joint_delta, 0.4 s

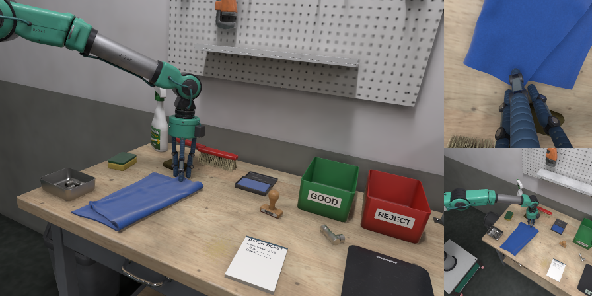R joints -45 72 10 31 -4 69 78, 770 703 21, 3 -6 -100, -53 -85 4, 35. Torso joints 239. Camera 1276 -103 468, -39 86 -34, 90 44 8

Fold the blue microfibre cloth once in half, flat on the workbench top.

R500498503503489495505474
